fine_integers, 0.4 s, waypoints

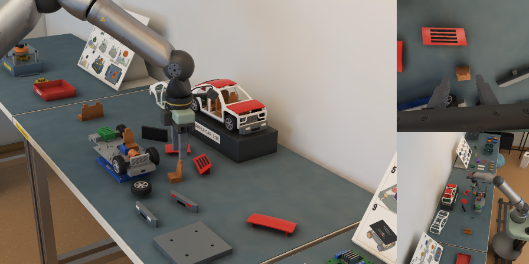R 558 -277 85, 0 0 -100, -22 -97 0, 44. Base. Camera -83 -1351 671, 50 77 -39, 84 -54 0
55777,-27748,8503,31210,-3554,-18,4393,0,0,0

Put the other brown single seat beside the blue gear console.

55810,-27767,3961,31230,-3418,-13,4393,-2,5,0
